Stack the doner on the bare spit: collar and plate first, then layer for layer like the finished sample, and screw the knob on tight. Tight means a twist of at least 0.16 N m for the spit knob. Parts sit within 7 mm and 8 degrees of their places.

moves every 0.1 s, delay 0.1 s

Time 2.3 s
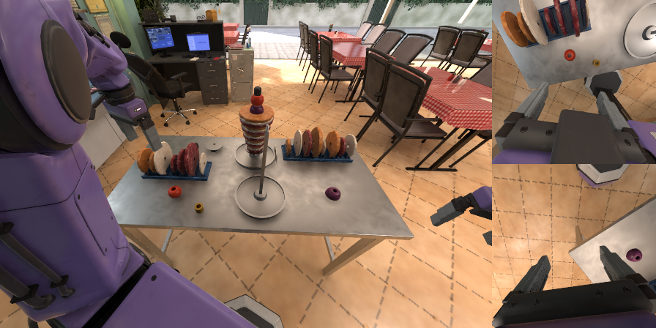C545 R633607297499600500411499546094e584519237 L423580351500600501588500453094e459509277 E527545

hold
B501500505
B505500517
B511500533
R499500503 L499501502 B515501549
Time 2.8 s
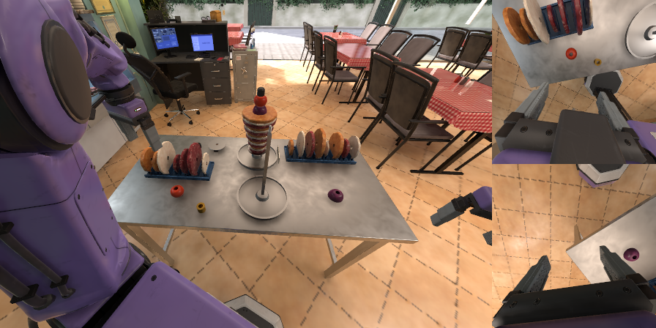C545 R633607297499600500411499546094e584519238 L423579352500600501588500453094e459509278 E527545

L498502502 B519501561
R498500503 B521501567
B522501570
B521501570
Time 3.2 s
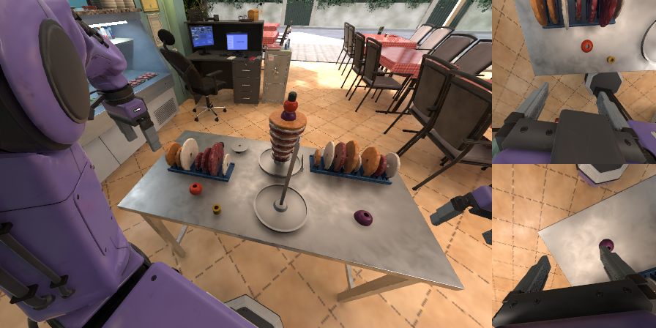C545 R632607297499600500411499546094e584519233 L423580351500600501588500453094e460509276 E527545

B520501564
B517501553
B513501539
R501500498 L501499499 B507500523
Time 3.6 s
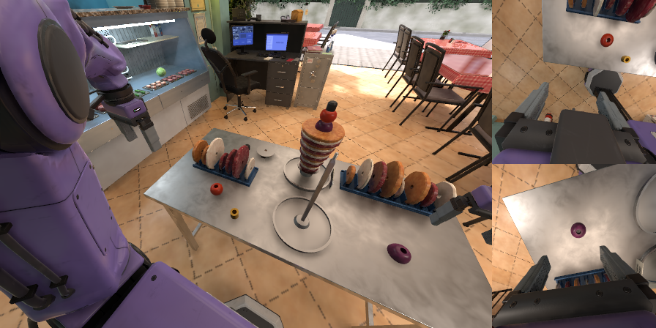C545 R632607297499600500411500546094e584519235 L423580351500600501588500453094e460509276 E527545

hold
R501499496 L502498498
hold
hold
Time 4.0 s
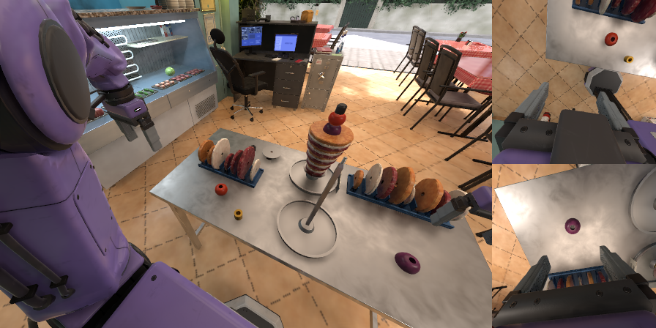C545 R633607297499600500411499546094e584519238 L423579351500600501588500453094e459509277 E527545

hold
hold
hold
hold
